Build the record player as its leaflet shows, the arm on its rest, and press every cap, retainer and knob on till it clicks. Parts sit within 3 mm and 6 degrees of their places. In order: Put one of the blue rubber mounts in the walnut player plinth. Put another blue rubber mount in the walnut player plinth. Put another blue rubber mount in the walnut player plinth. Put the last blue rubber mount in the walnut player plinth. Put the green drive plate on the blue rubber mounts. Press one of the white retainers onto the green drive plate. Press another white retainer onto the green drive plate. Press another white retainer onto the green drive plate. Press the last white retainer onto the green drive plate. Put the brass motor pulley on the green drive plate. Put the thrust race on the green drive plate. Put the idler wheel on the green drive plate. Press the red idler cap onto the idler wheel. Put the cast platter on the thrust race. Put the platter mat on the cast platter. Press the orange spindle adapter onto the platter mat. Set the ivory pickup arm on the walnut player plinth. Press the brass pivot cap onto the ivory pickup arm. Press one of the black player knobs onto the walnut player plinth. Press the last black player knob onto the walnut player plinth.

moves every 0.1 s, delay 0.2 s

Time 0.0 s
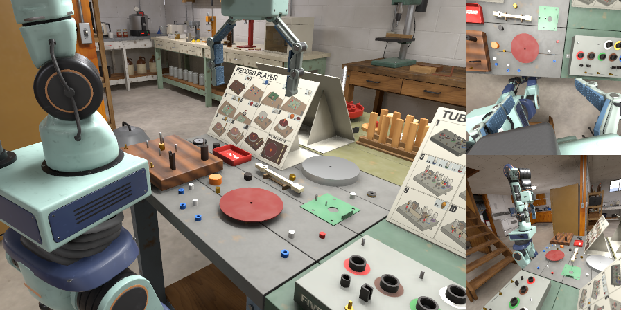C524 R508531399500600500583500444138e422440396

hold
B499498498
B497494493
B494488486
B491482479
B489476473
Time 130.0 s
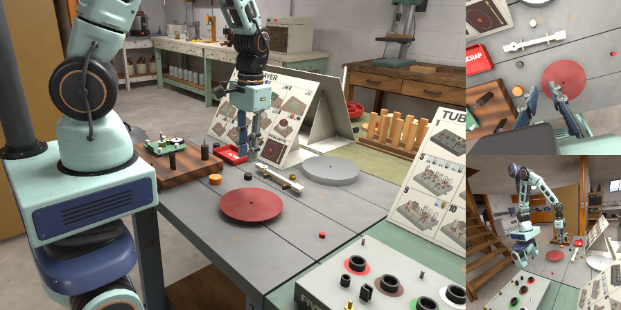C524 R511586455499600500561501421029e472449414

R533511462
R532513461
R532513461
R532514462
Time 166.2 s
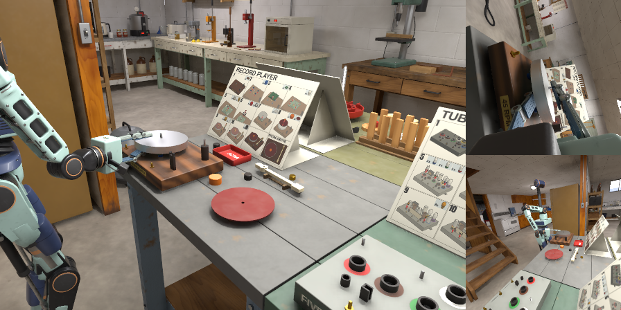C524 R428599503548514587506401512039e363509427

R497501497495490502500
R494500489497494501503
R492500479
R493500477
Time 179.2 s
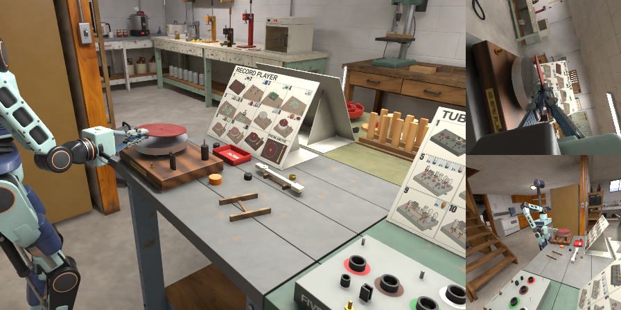C524 R428590496556507583504400506003e355505424

R500510501
R500506500
hold
hold
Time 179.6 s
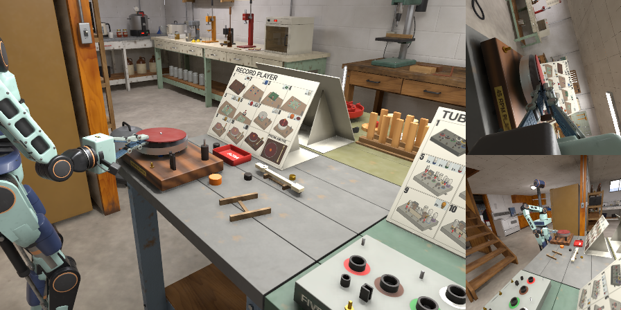C524 R428594496556507583503400506003e356509423

R500498500500500500509
R500495500
hold
R500499500
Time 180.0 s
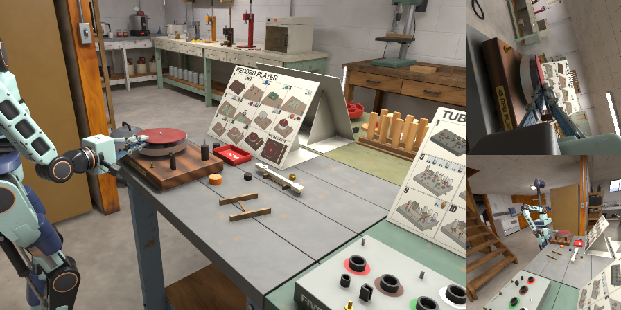C524 R428594496556506583503400506008e356510423

R497500495
R492499488
R489495477
R491489470498500499500
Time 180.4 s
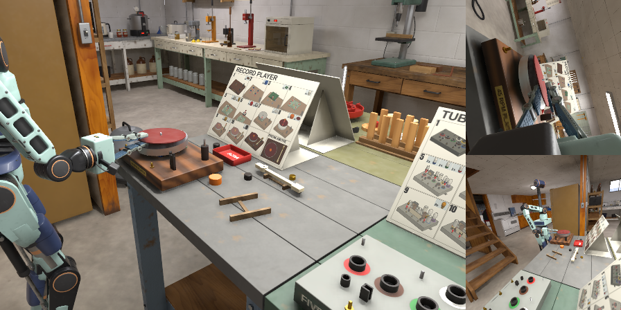C524 R428593495556506583503400506015e356508423

R508485476489499494500e493477505
R526484485480497488500e502472511
R531487492473494484500e507470515
R529492494469493482506
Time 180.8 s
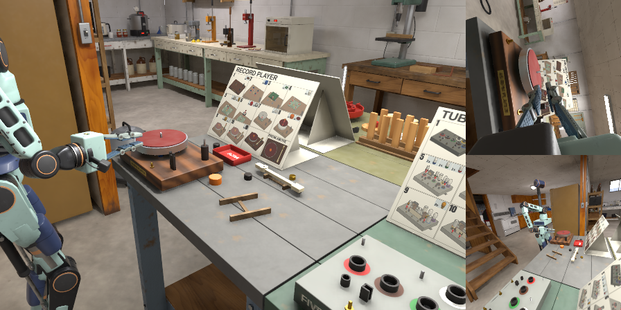C524 R428588484556512582497402517015e352502424

R525494495467491481500
R521496496468489481512
R520496497468487482500
R519497497469485483509
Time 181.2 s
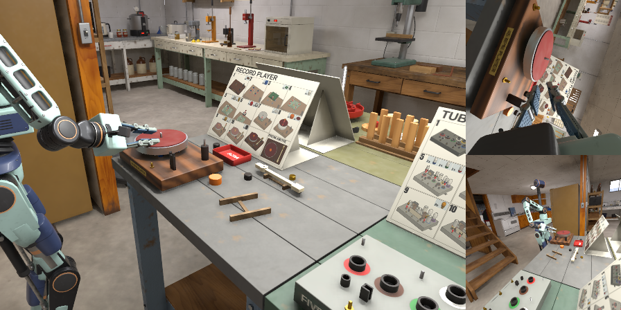C524 R439585481552532579470420552021e355489431

R521497497469483484500
R521499496470481485509e512484521
R520499497471479486500e513487521
R520499497471478486509
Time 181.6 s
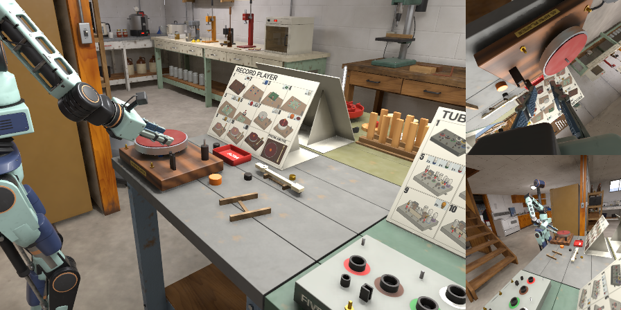C524 R449583480546556569435468569037e360479441

R521500497472476487500
R520501497473474489505
R520501496474473491500
R520502497475472492500
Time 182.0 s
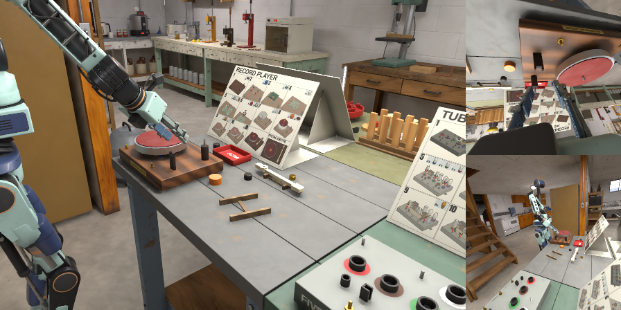C524 R457583479538572558414506550050e366474451

R521503497476471494500
R520504498477470495500
R520505498478469496500
R519506497479468498500
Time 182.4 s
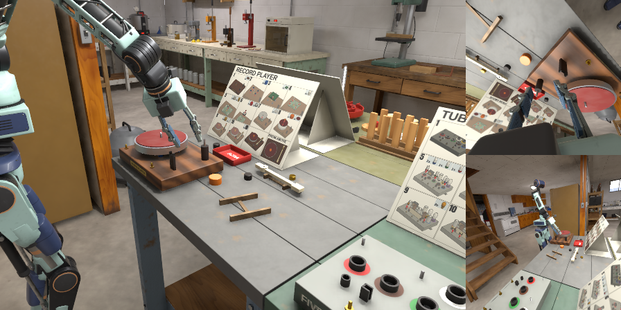C524 R467584477525588539405529495054e376474462

R519507497481467500500
R520509497482465501500
R520514496483465503500e528532517
R522520497484466504500e530540518
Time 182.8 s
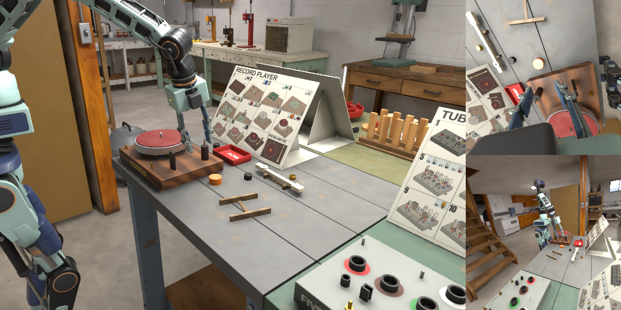C524 R475586476513597521421522442054e387480471

R522528497487472504500
R518533497491480504500
R511528498495489502500
R505520499
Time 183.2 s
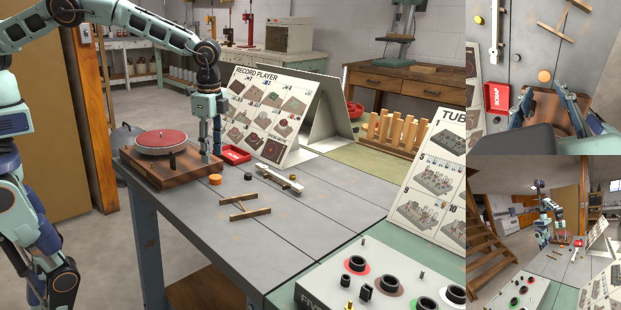C524 R484594475502600504453505412054e399497479

R501509500
R500503500
hold
hold
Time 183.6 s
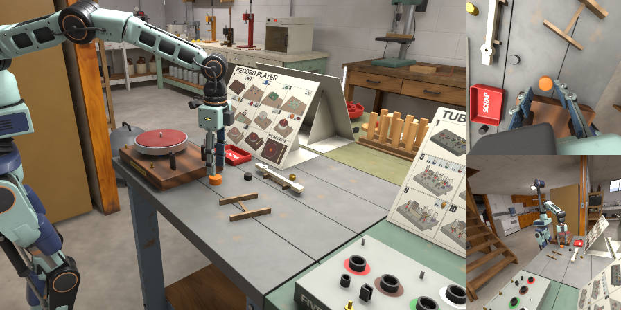C524 R487603475500600500462500407054e404507482

hold
R499505498
R498510496
R498513496
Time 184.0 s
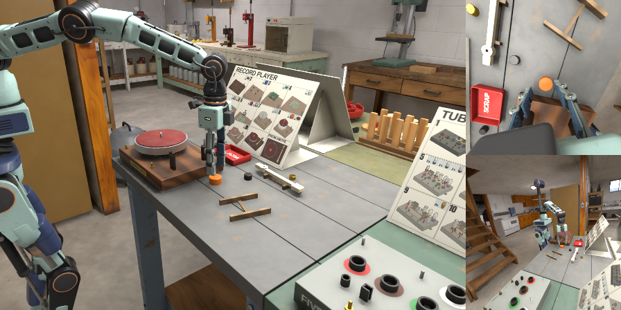C524 R487603475500600500462500408054e403507482

R499513497
R499513499
R500512500
R500506500
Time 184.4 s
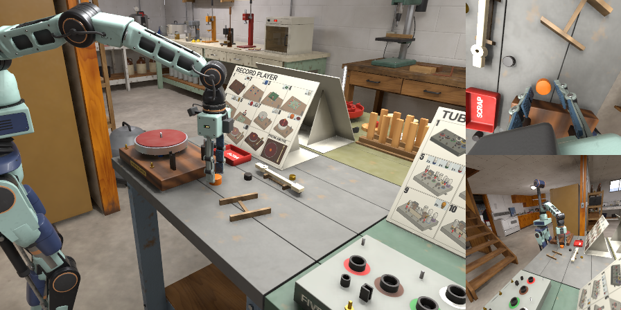C524 R486609473500600500462500408054e404509481

hold
R500500500500500500460
R500500500500500500460
R500500500500500500460
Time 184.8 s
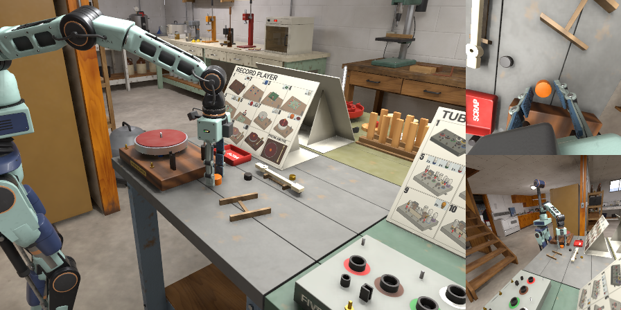C524 R486611473500600500462500408054e404511481

R500500500500500500460
R500500500500500500490
R500500500500500500490
R500500500500500500490
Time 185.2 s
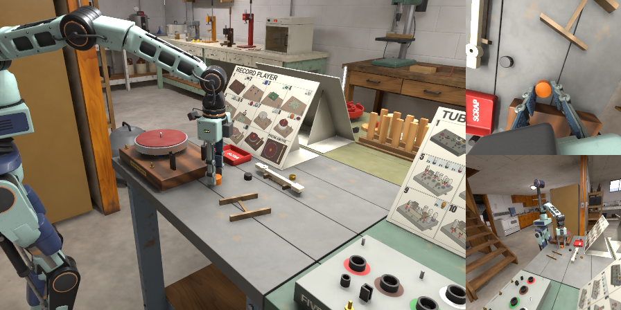C524 R486611473500600500462500408036e404511481

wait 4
R500494500
R499485500
R497472502500498500500
R494462506500495500500
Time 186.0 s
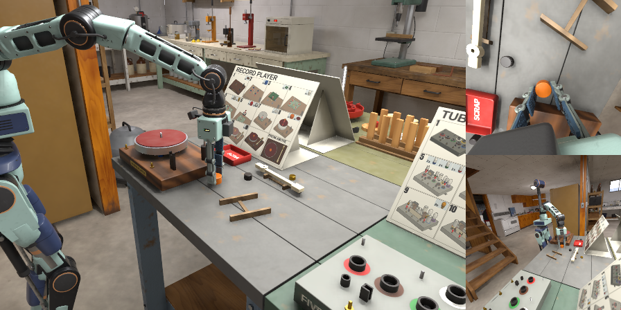C524 R486610473500600500462500408036e404510481

R488456512500488500500
R482456517500482501500
R477459522500477501500e480459499
R473465526500473501500
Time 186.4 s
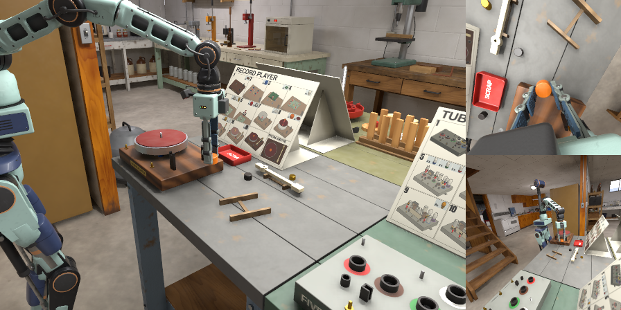C524 R482593477501600500474500403036e400497481

R469470529501472501500
R467473533501472502500
R466478533500472502500
R465483534500472501500
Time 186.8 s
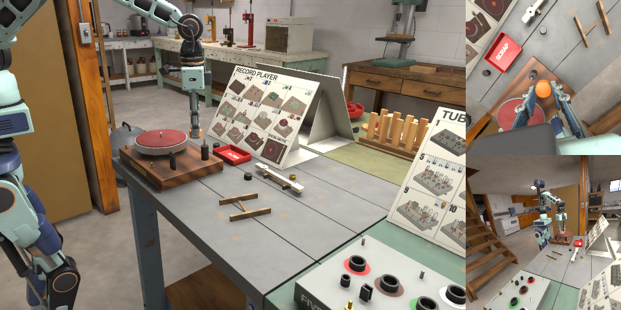C524 R472580486501600500508499400036e389478482

R463487535501475501500
R462491534501478501500
R464498532501484501500
R469504529500491501500e487488506
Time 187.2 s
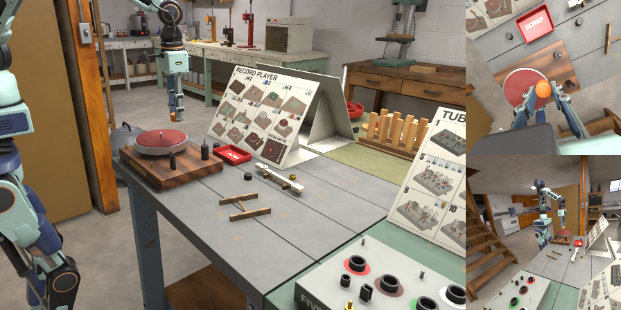C524 R454571503500600500551499414036e378464485

R478507521
R487507511
R495505505501500501500
hold
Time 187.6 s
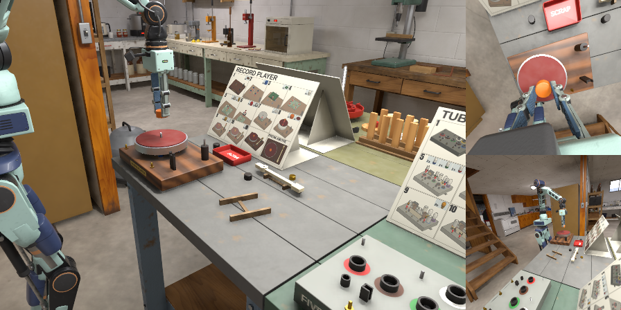C524 R442573513500600499561499421036e371458488

R500500500
hold
hold
hold
R500507499
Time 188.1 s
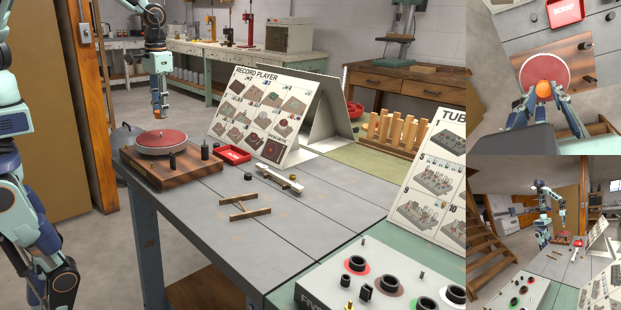C524 R441574514499600500561500421036e371458488

R499514498
R499522497
R499526497
R499523498
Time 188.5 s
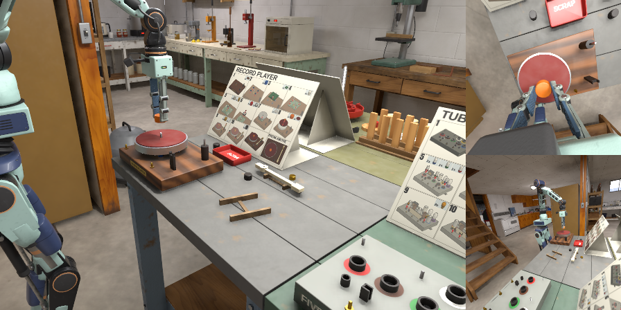C524 R441578513499600500561500421036e372459488

R499517499
R499515500
R500515500
R500513500
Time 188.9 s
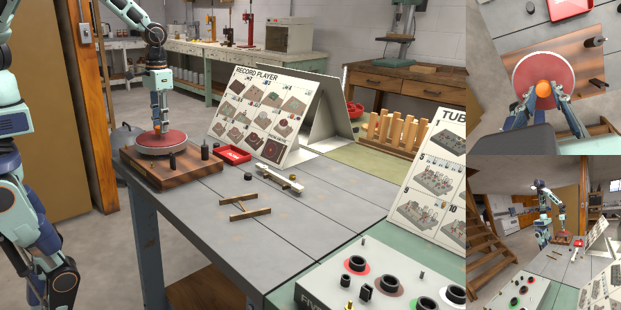C524 R440587513499600500561500421036e377463487

R500513500
R500510500
hold
hold
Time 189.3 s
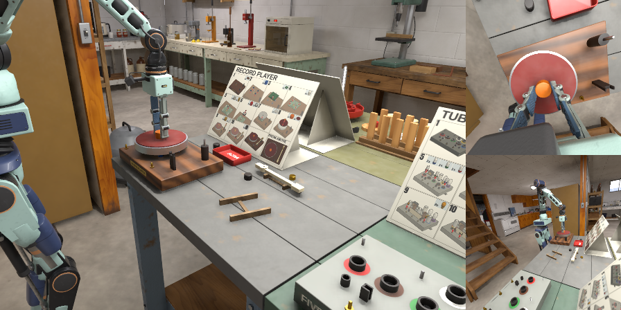C524 R440590513500600500561500421036e379464487

R500506500
R500504500
R500502500
R500500500
R500499500
hold
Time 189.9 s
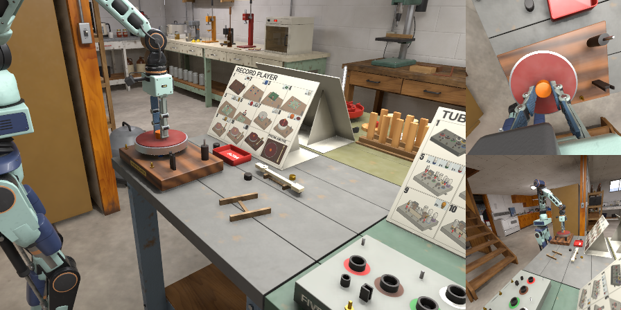C524 R440590513500600500561500421036e378464487

hold
R500499500500500500516
hold
hold
hold
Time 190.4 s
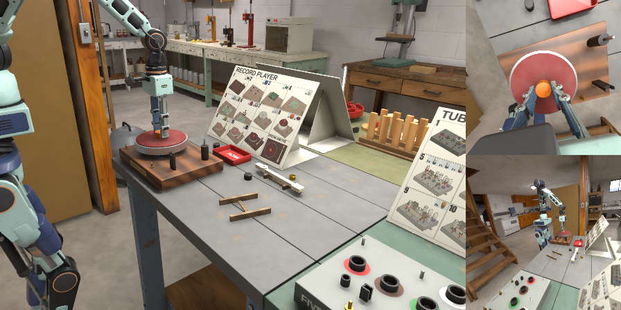C524 R440590513500600500561500421037e378464487

hold
hold
R500498500
R500495500
R501488501
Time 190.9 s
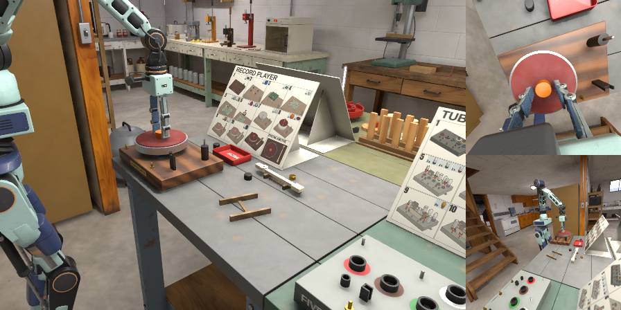C524 R440590513500600500561500421052e378464487

R502482503
R502482503
R501487502
R501492500
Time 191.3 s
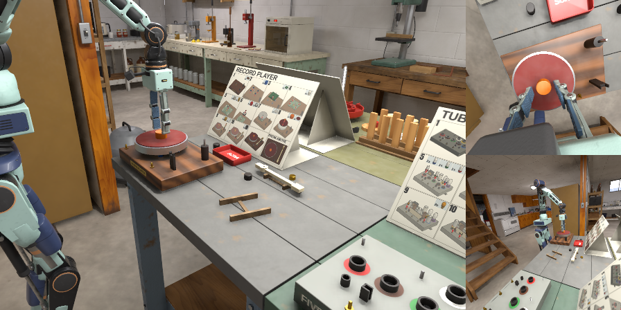C524 R440585513500600500561500421052e376462488

R500497500
hold
hold
hold
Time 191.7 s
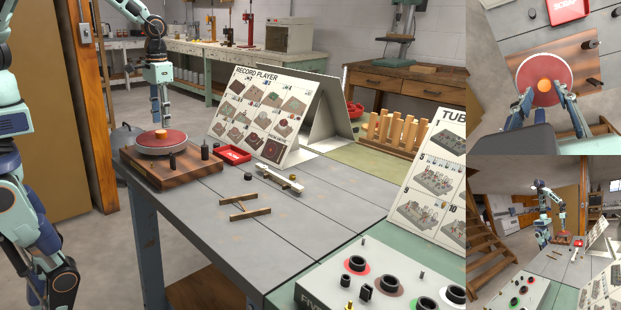C524 R441581514500600500561500421052e374461488

B500499500
B501496500
B501492500
B501489500
B502485500
B503481500
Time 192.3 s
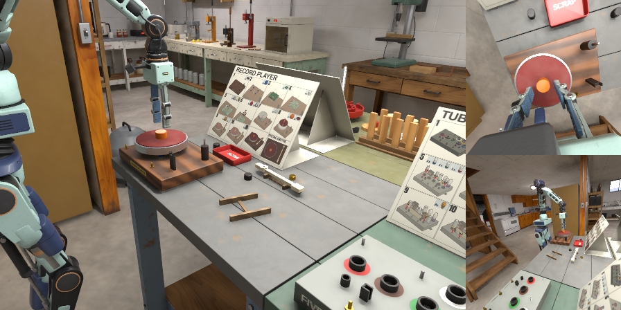C524 R442581513500600500561500421052e376461487

B503477500
B503474500
B503472500
B504469500
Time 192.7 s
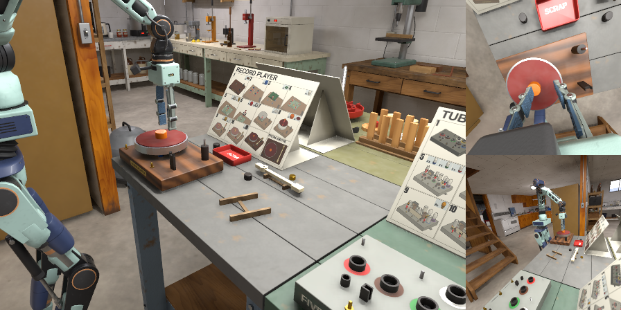C524 R447581508500600500561500421052e381461481

B505466499
B505465499
B505464500
B505463500
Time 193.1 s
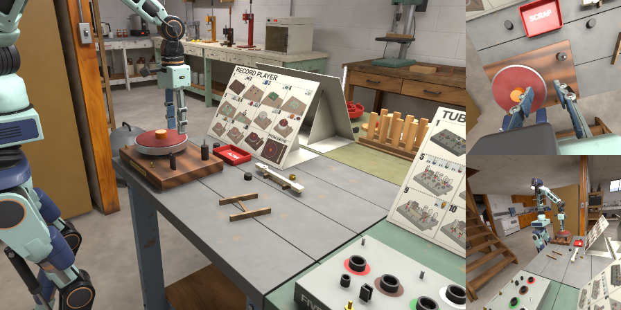C524 R456581499500600500561500421052e391461472

B505462500
B505462500
B504462500
B504463500
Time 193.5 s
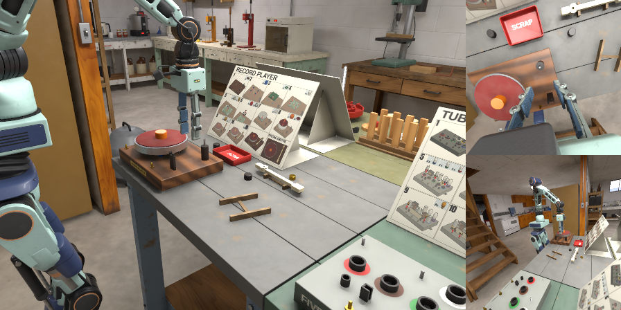C524 R467581487500600500561500421052e403461460

B505464500
B505466500
B504468499
B504469499
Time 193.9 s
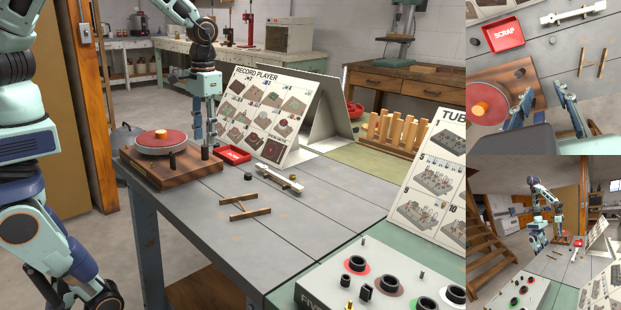C524 R481581474500600500561500421052e414461448

B504472500
B503475500
R500500500 B503479500
B502482500
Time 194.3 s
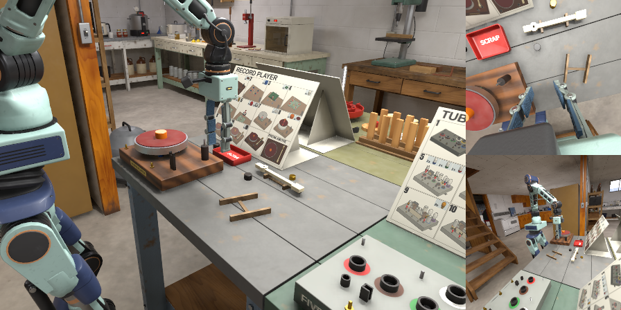C524 R490581464499600500561500421052e424461439

B502485500
B501489500
B501493500
B501497500
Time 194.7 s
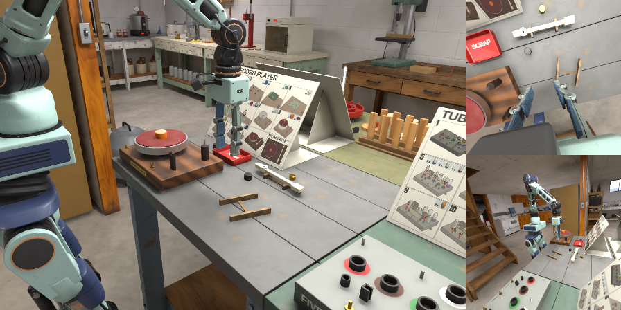C524 R496581458499600500561500421052e430461433

hold
hold
hold
hold
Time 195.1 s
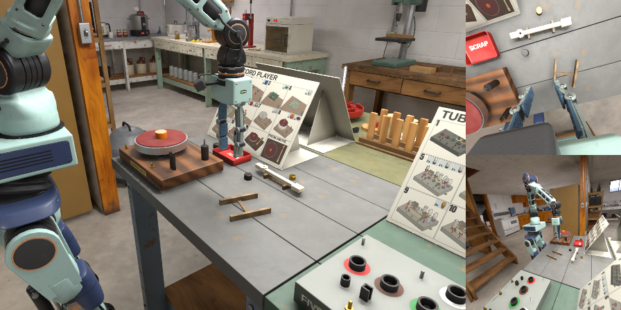C524 R498581457499600500561500421052e431461431

R501494501
R504490503500499500500
R514498508500492500500
R524510514500482500492
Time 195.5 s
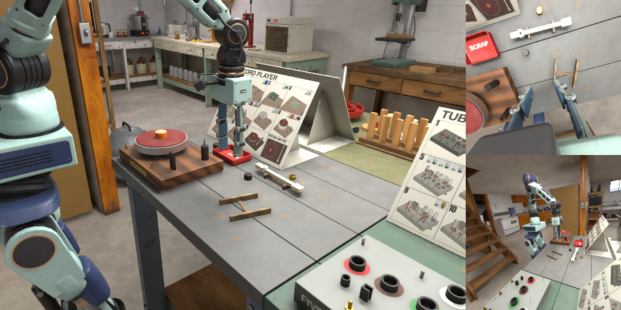C524 R498581457499600500561500421052e431460432

R527516516500472500500
R524516515501465499481
R522516513501461499500
R522516513500460499494
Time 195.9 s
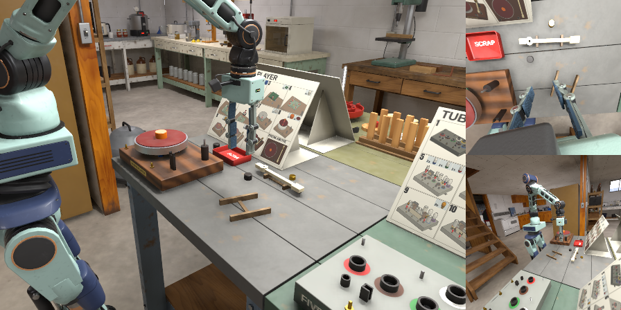C524 R506583462499600500579500438045e438467432

R521515513500461499500
R520515513501460499500e519528497
R520516512501461499500e518529497
R521516512500462499500e518530502
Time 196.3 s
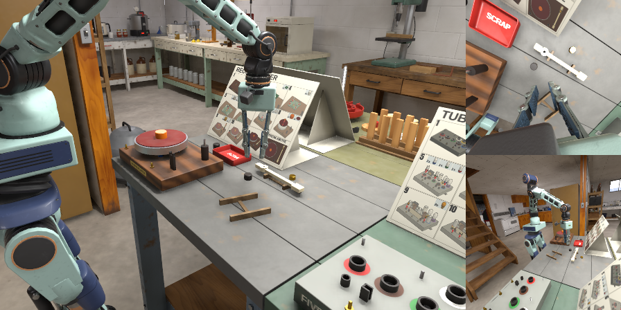C524 R516590468499600500600501494028e448478432

R524518515500467499500
R524519515500475499500
R520515512500486499500
R513508508
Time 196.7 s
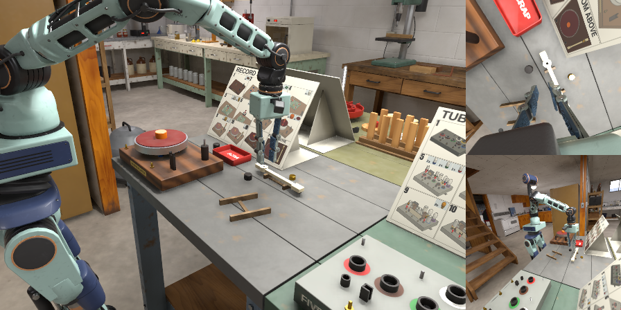C524 R525597474499600500588501548028e457492433

R506503503
hold
R501500500
hold
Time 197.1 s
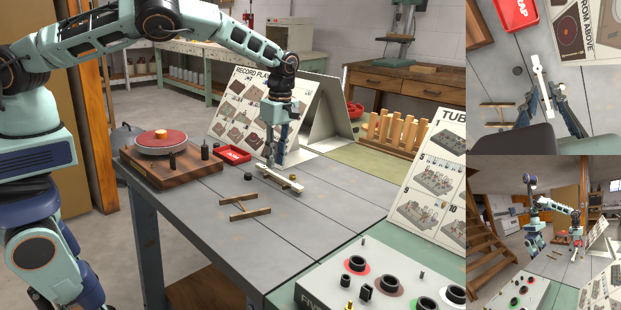C524 R531601478499600500581501558028e460500437

hold
hold
R498505499
R498511498501501499500
R498515498
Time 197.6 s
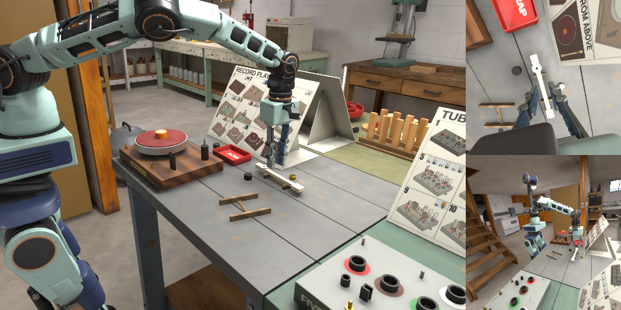C524 R531601478500600500581500558028e460500437

R499515498
R499514500500501500500
R500512500
R500507500
